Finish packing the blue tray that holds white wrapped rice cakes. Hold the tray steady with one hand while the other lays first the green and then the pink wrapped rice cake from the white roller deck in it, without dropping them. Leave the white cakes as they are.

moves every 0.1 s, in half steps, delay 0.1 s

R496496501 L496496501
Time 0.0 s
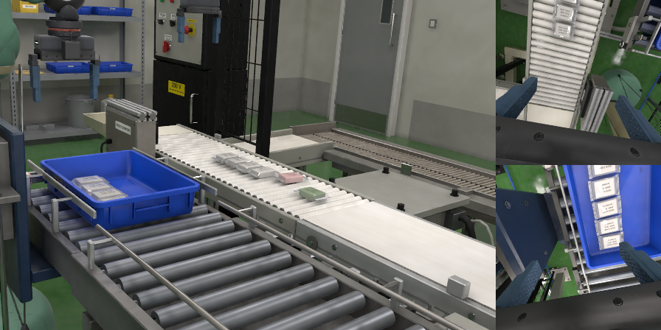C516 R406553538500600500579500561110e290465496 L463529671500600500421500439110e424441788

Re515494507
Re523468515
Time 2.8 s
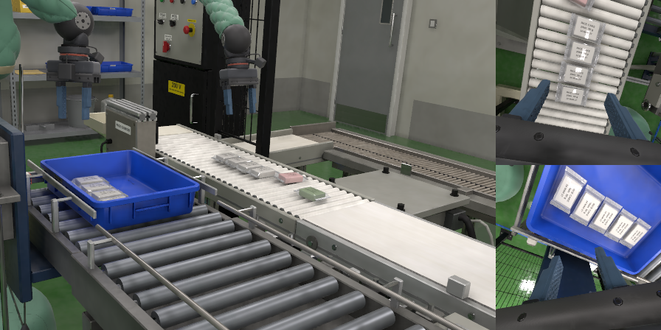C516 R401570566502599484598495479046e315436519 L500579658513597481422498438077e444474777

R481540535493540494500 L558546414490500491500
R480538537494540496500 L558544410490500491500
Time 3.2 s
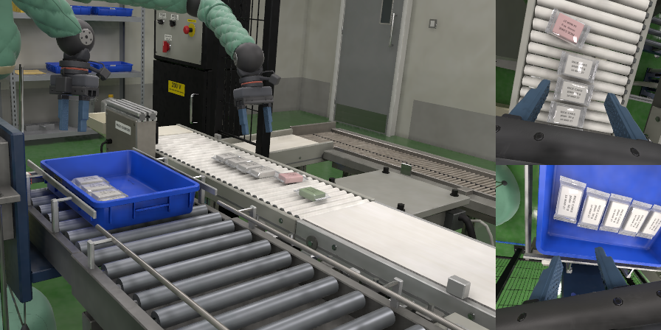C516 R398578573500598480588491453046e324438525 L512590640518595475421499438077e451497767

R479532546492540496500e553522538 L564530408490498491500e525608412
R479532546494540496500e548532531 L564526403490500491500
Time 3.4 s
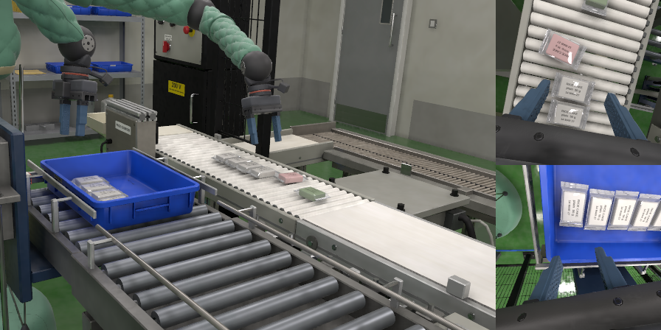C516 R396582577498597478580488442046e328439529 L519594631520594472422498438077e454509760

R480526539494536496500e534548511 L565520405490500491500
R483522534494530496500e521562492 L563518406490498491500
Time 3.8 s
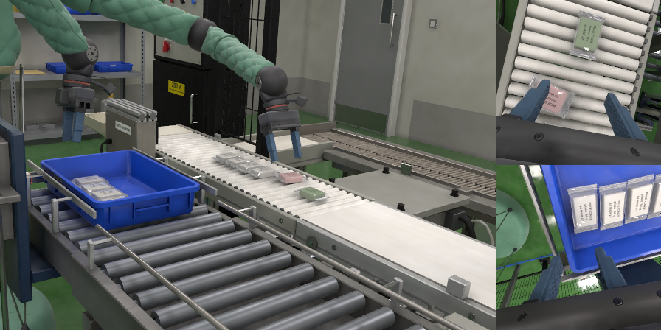C516 R393589586495596474563483424046e335448531 L534600610525591466422498437077e458528738

R493502509 L534506447495500493500
R496498506 L522500466496498495500
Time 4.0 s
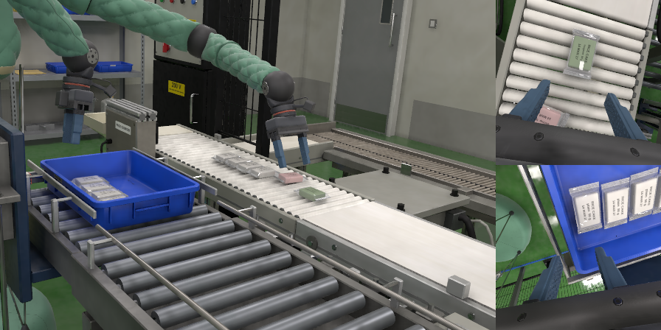C516 R392589586494596474560483422046e336448532 L538602604527590464422499438077e459532732

L512494485
hold
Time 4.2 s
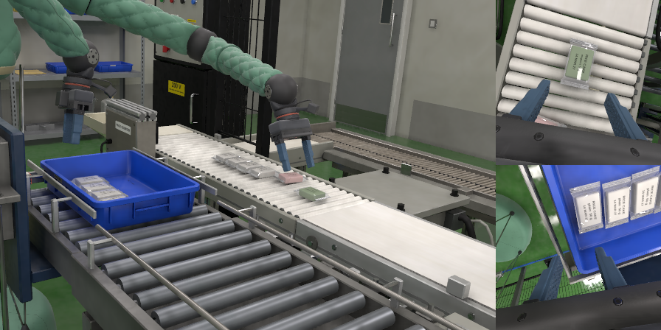C516 R392589587494596474560483422046e336448532 L539602602527589464422498437077e459533731

L500494500
hold
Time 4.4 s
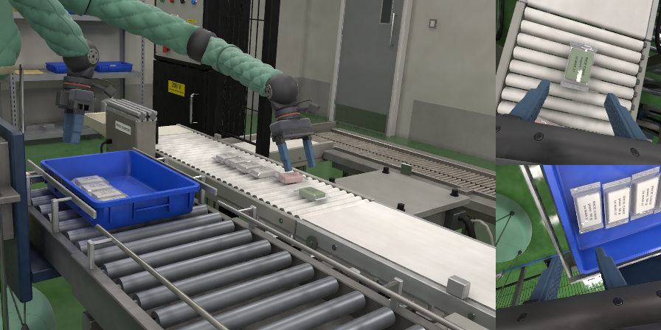C516 R392589587494596474560483422046e336448532 L540602602528589464422499437077e459534730

hold
hold
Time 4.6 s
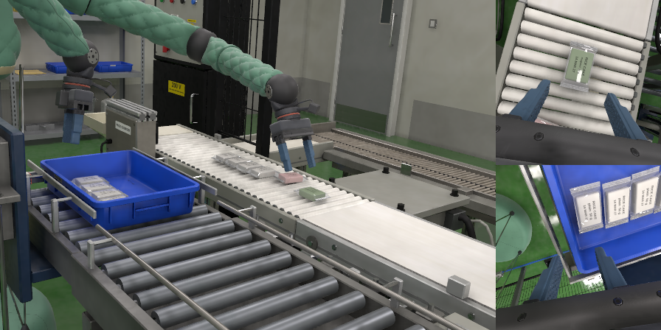C516 R392589586494596474560483422046e336448532 L540602602528589464422499437077e459534730

R496498501 L496494501
R494496502 L494490502
hold
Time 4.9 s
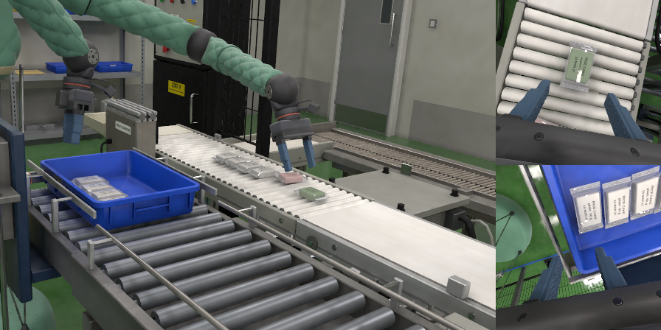C516 R392589587494596474560483422046e336448532 L540602602528589464422499437077e459534730

hold
hold
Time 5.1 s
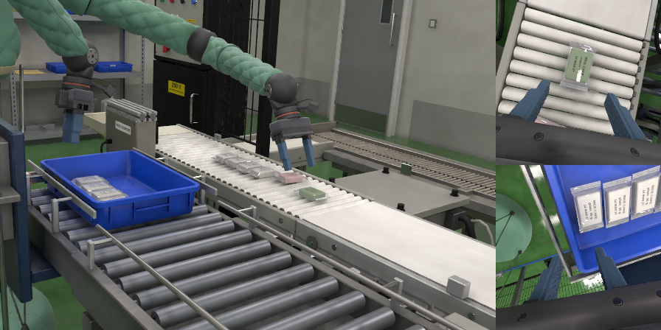C516 R392589587494596474560483422046e336448532 L539601602528589464422499437077e459533730

R495502498497500499500 L503502497
R492508495494502500500 L507508491500502500500
R488520492490502502500e511538496 L514518480
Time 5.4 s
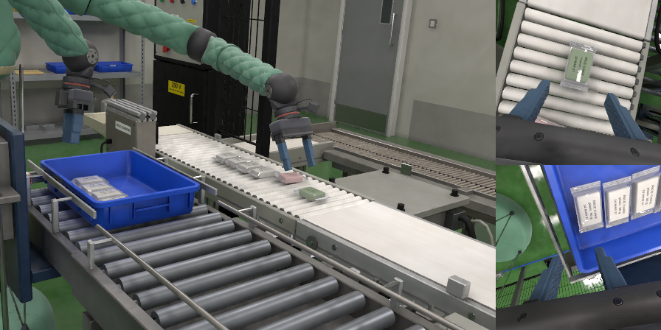C516 R392589587494596473560482422046e336448532 L540601602528589464422499437077e459534730

R489528489490502502500e506562483 L518526474500502500500
R487538488490502502500e510566488 L521536471500502500500
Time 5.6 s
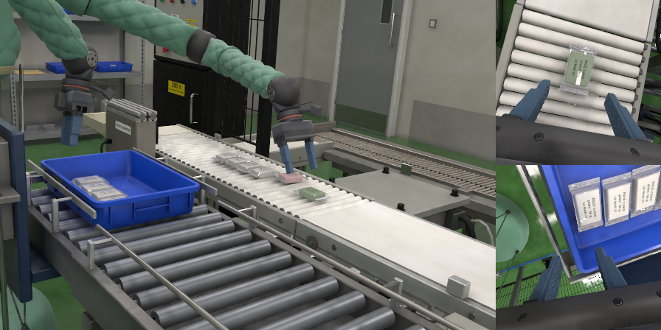C516 R391591586493595470559480422046e337450532 L541603600527589463422498438077e459535727

R487540488490502502500e512564491 L521540471499502498500
R490536495e510566492 L518536479499502498500
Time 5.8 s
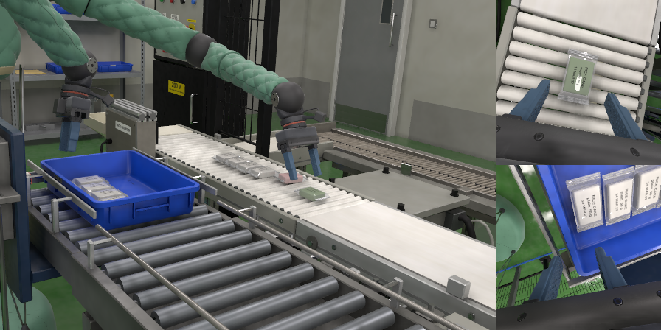C516 R390595584492594467559478422046e337456530 L544608597527589463421498438077e459538722

R493530498496500501500e504562488 L512530487
R496518501e504542494 L504518494
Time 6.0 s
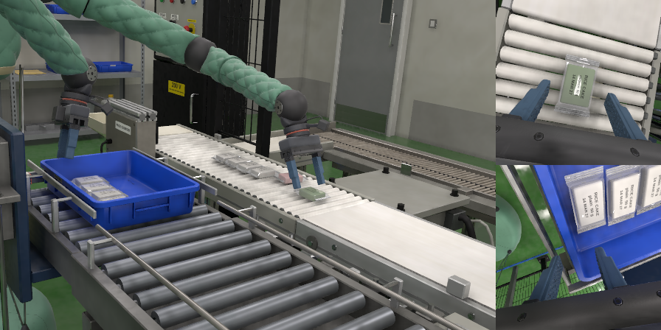C516 R389599583491593465559476423046e338462529 L546612595527589463421498439077e459541718

R496508501499500498460e504528499 L497508499500500500460
R498502501499500498460 L496502501500500500460
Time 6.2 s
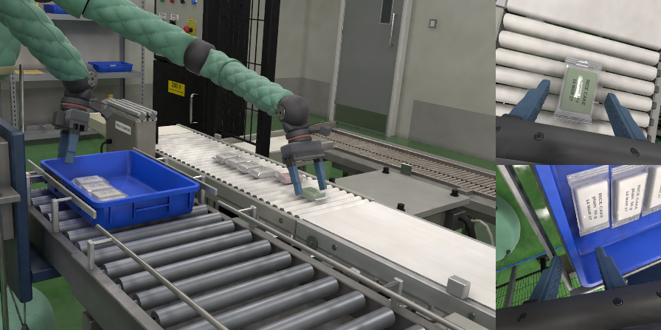C516 R389602583491593464559476423046e338466528 L547615594526589463421498439077e459542716

R496502501500500500460 L496498501499500498460
R496502500500500500472 L497498499499500498460
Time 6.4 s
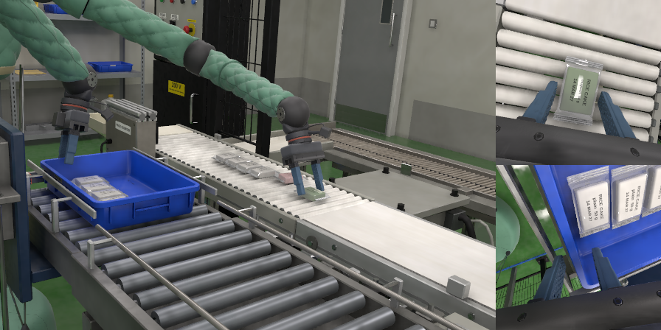C516 R389602584492593464559475423027e338466528 L547615594526589463421498439053e459542716

L497498499500500500490
L498498501500500500490
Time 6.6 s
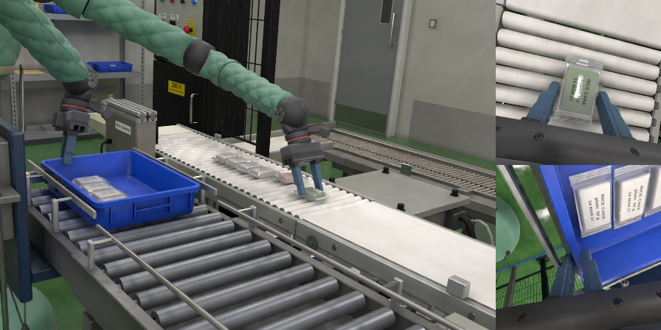C516 R389602584491593464559476423012e338466528 L547615594527589462421498439053e459542716

L498498501502500499490
hold
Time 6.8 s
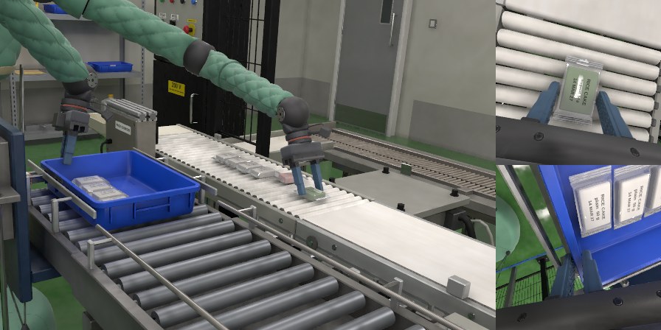C516 R389602584491593464559476423012e338467528 L547615594526589462421498439053e459542716

L497498499
hold
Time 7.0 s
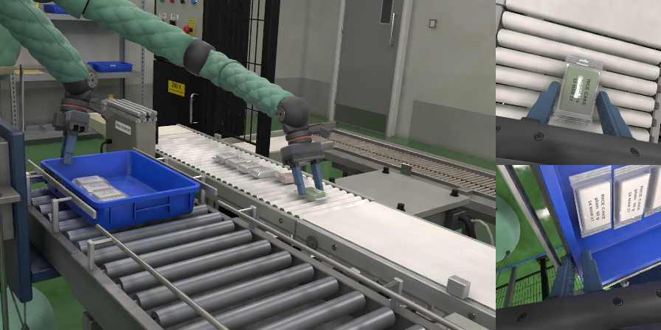C516 R389602584491593464559476423012e338467528 L547615594526589463420498439053e459542715

hold
L493488498
L485476495
L474458488
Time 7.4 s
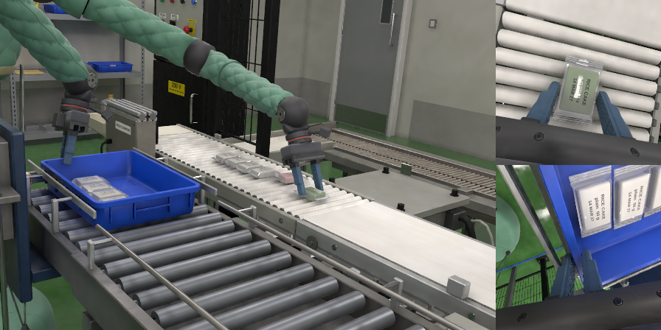C516 R389602584491593464559476423012e337467528 L546615594527589463420499439053e459542716

L461446482
L445438472
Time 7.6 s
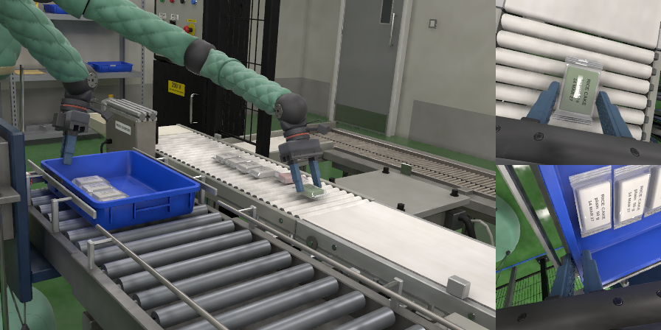C516 R389602584491593464559476423012e337467528 L545612593527589463421499439053e459541717

L431438464
L422440456e505492490
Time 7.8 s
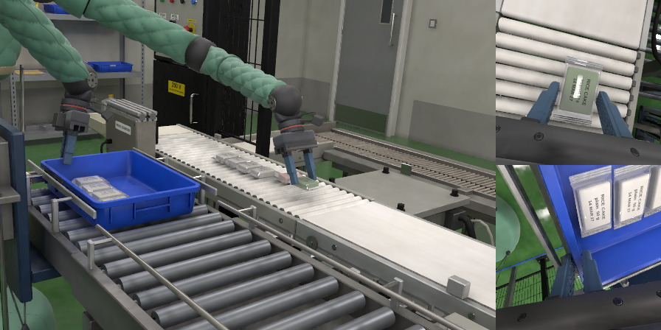C516 R389602584491593464559476423012e337467528 L540606590527589463421499439053e459540718

L414440453500502500500
L410444452
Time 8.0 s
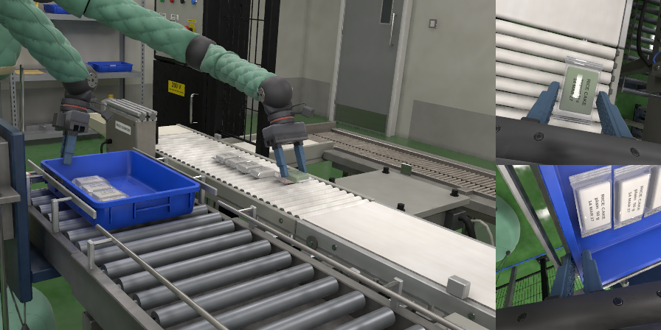C516 R389602584491593464559476423012e337467528 L530599585527589463421499439053e460537719

L410450452
L408460453
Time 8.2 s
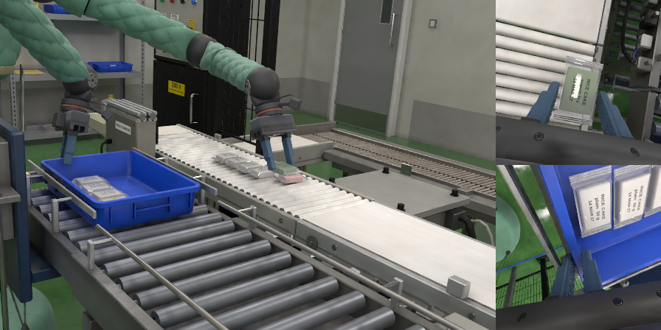C516 R389602584491593464559476423012e337467528 L523595581527589463420499440053e460537718

L406468454500502500500
L398480455
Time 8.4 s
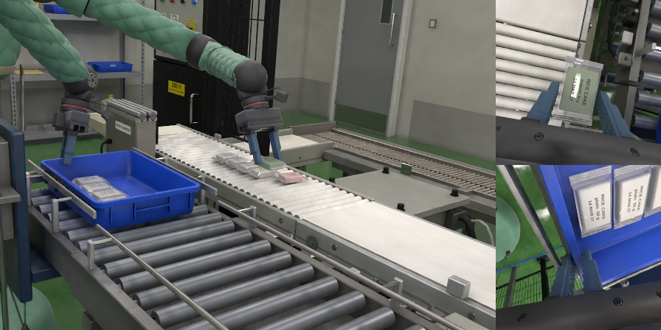C516 R389602584491593464559476423012e337467528 L514591576527589463420499440053e460538717

L396488455e496520467
L397496457501502502500e494522468
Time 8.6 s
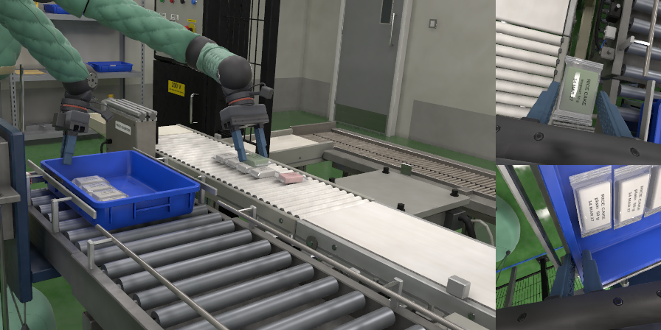C516 R389602584491593464559476423012e337467528 L504589572527589463420499440053e460539715

L397498459e493524464
L394500456e492530460
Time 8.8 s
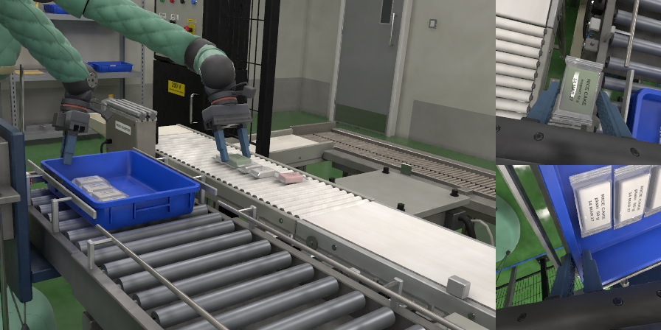C516 R389602584491593464559476423012e338467528 L494589568526589463420499441053e460541712

L395500458
L395500458
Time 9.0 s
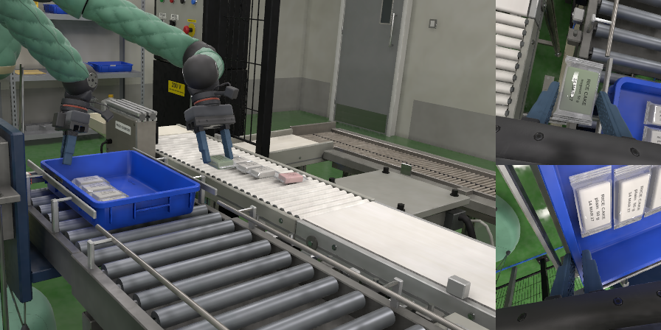C516 R389602584491593464559476423012e338467528 L484589563526589463419499441053e459543709

L397498459
L408500464500502500500
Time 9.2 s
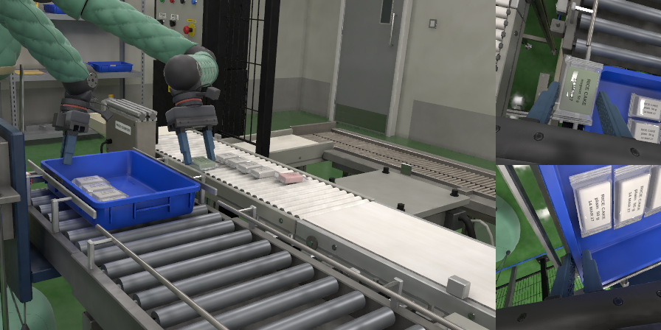C516 R389602584491593464559476423012e337467528 L473589559526589463419498441053e458547705

L422500469
L445498478
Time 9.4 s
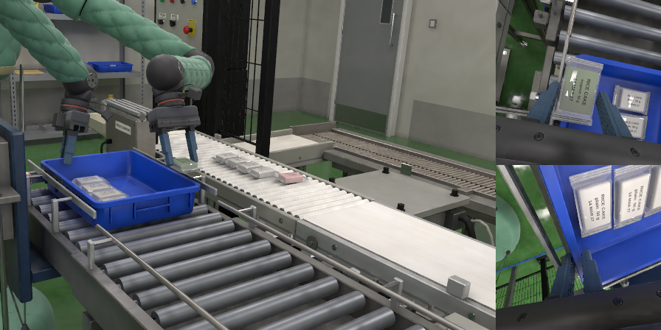C516 R389602584491593464559476423012e338467528 L464590555525589463419498441053e457550700

L463498486
L481496494
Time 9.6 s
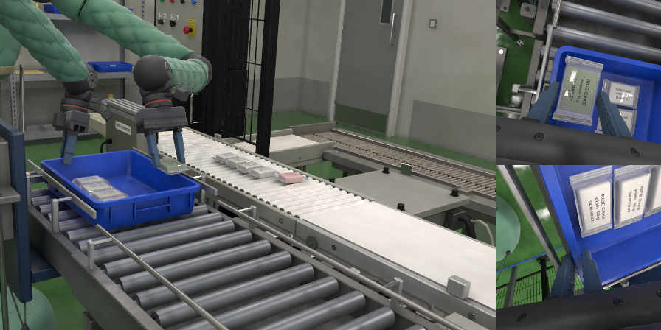C516 R389602584491593464559476423012e338467528 L458590553525589462419498442053e456552697

hold
hold
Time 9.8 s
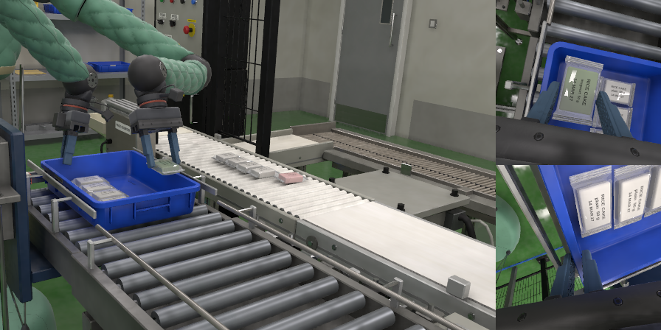C516 R389602584491593464559476423012e338467528 L456590552525589463419498442053e455553696

L497496499
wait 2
L495496498
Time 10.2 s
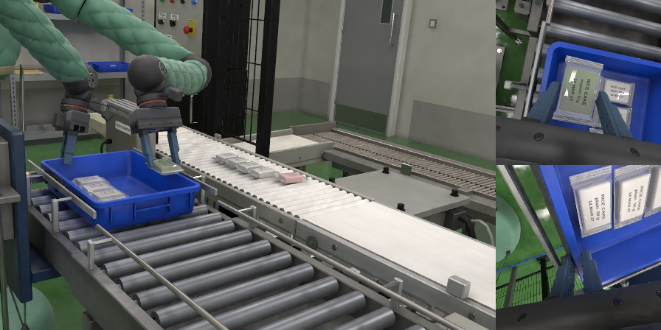C516 R389602584491593464559476423012e337467528 L456590552525589462419498442053e455553696

hold
hold
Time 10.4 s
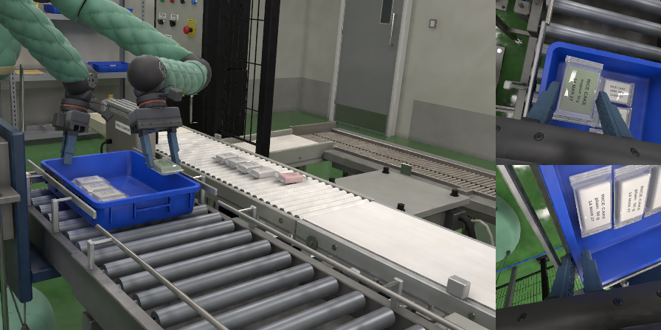C516 R389602584491593464559476423012e337467528 L456590552525589462419498442053e455553696

hold
L497506499
L497518497
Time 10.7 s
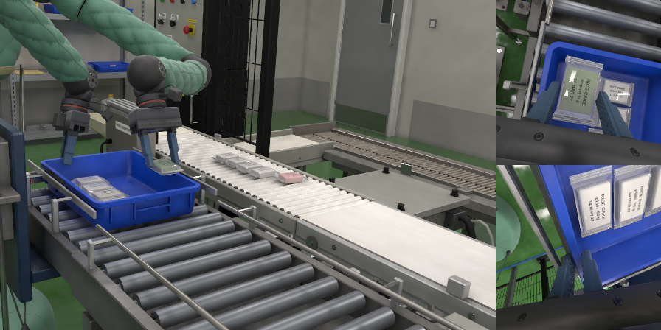C516 R389602584491593464559476423012e337467528 L456590552525589462419498442053e455553696

L495536498e494510500
L493548498
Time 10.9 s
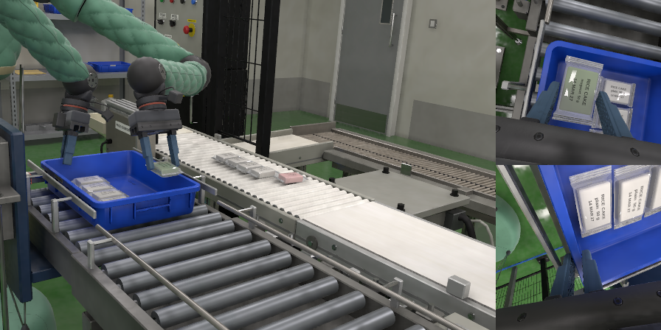C516 R389602584491593464559476423012e338467528 L456593551525589462419498442053e454554696

L495562498
L494566496
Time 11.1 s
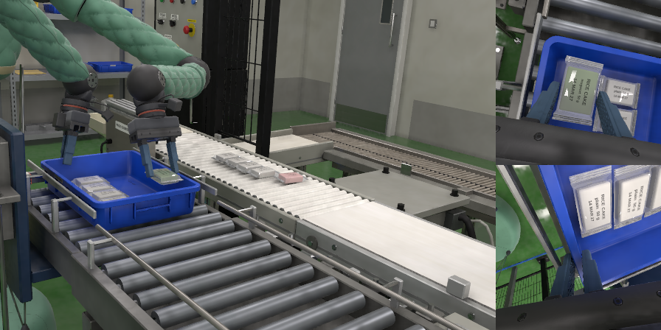C516 R389602584491593464559476423012e338467528 L455597551525589463419498442053e454555696

L495558498
L495544498
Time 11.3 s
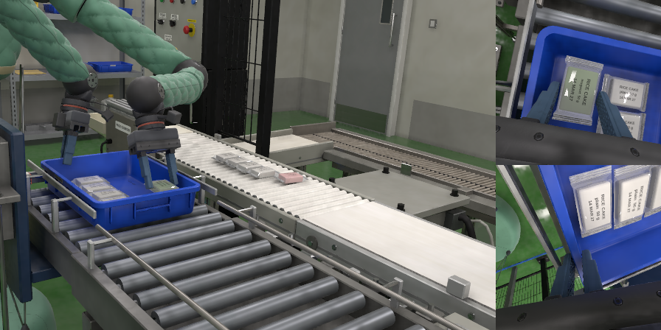C516 R389602584491593464559476423012e338467528 L455604551525589463419498442053e452557696

L496526500
L496516500502500499514
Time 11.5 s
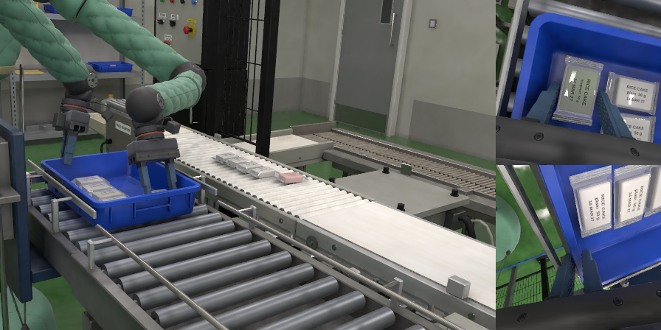C516 R389602584491593464559476423012e338467528 L455609551525589462419498442053e451559696

L497506499502500499510
hold
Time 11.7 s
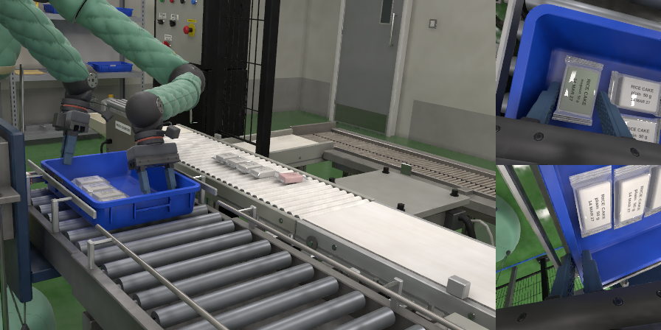C516 R389602584491593464559476423012e338467528 L455611551525589463419499442053e450560696

hold
hold
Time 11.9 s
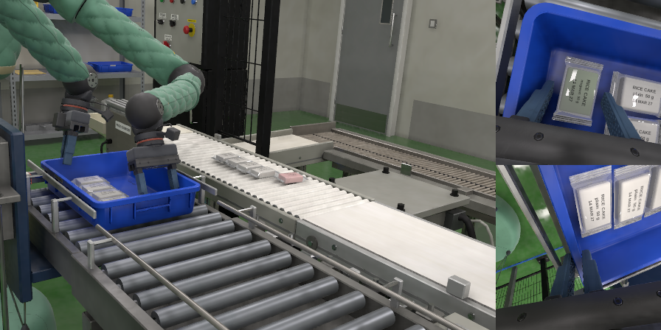C516 R389602584491593464559476423012e338467528 L455612550525589463419499442063e450560696

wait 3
L496484501
L496468501
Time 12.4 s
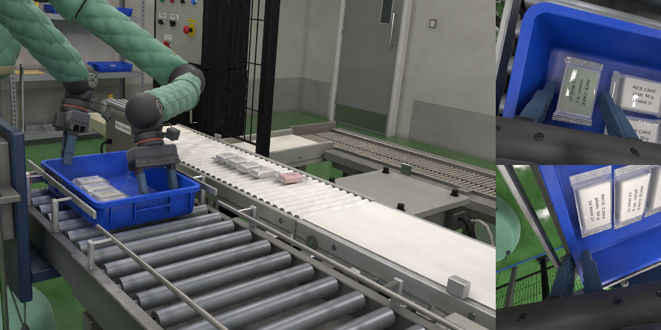C516 R389602584491593464559476423012e338467528 L455612550525589463419499442063e450560696

L497442499e513478495
L498424501500498500500e517472494
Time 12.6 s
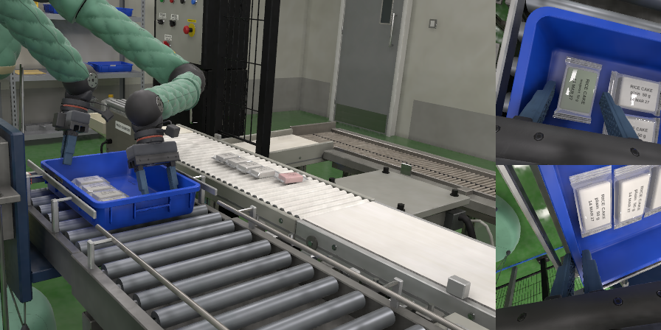C516 R389602584491593464559476423012e338467528 L455609551525589463419499442063e451560696

L507410506501494502500e519468499
L515414518501490504500
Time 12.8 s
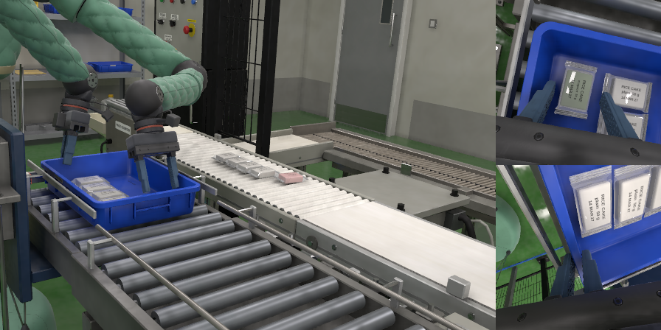C516 R389602584491593464559476423012e338467528 L455602551526589463419499441063e453556695

L532430533501484504500
L544450550503476507503
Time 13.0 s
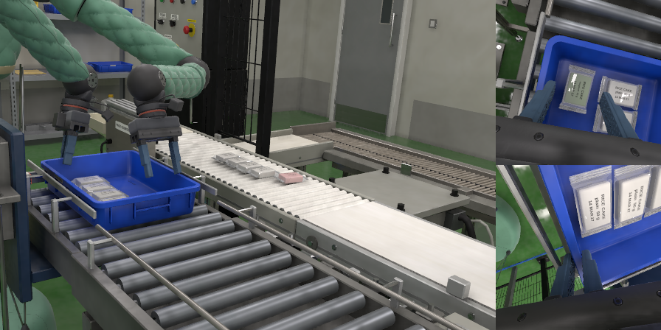C516 R389602584491593464559476423012e338467528 L456593552526590464421498439063e455553696

L559474566503468509500
L568486575502464512500
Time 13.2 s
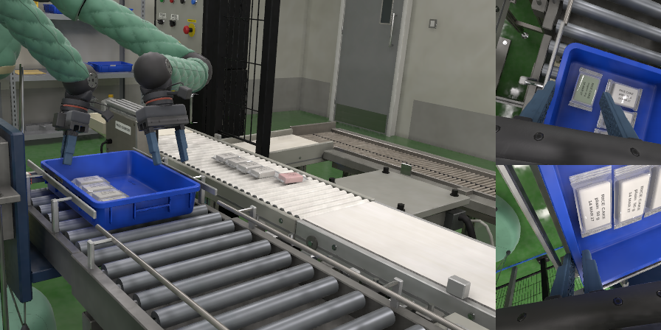C516 R389602584491593464559476423012e338467528 L461588557526591467426497433064e456551699

L572496578502462512500e508478555
L572494578504462511500
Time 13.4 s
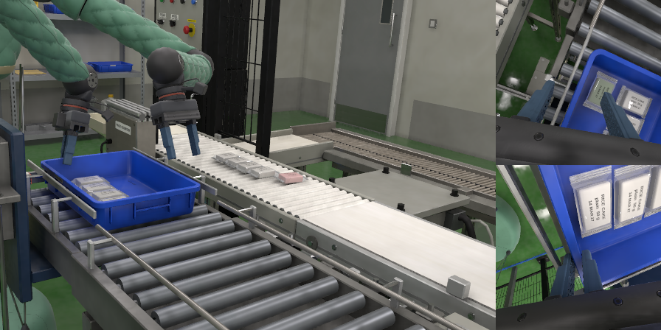C516 R389602584491593464559476423012e338467528 L470587567526592472438494422066e457547708

L572494580504460511500
L569494577504462511503
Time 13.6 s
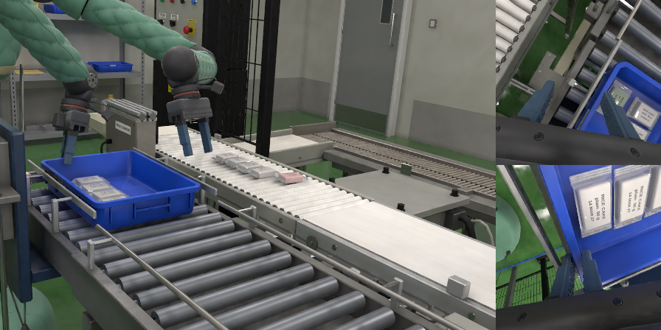C516 R389602584491593464559476423012e337467528 L476587573526593476447493415066e458546711

L572498578504462511500
L572502578504462511500
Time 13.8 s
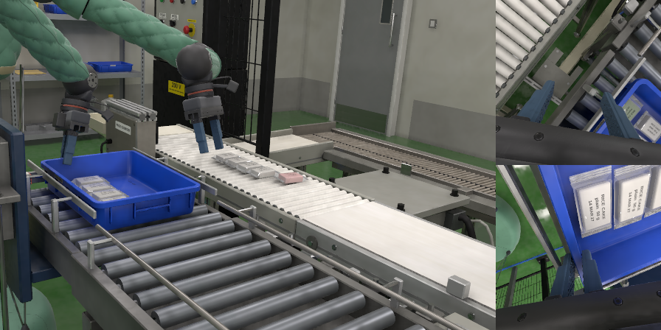C516 R389602584491593464559476423012e337467528 L484586581525595480459492409066e458544716

L574508577504460511500
L573516571504460511500e499488526
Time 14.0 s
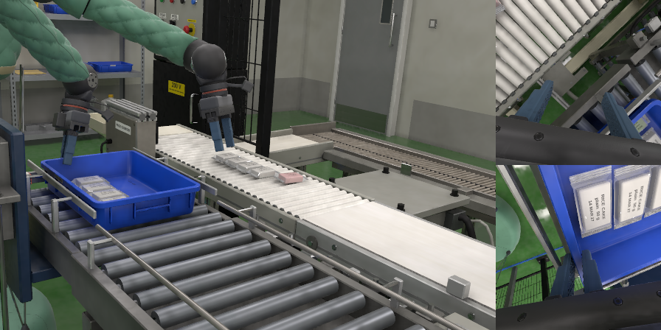C516 R389602584491593464559476423012e337467528 L491587589523596485472492404069e458542721

L575524568504460511500e499490520
L573526565502462510500
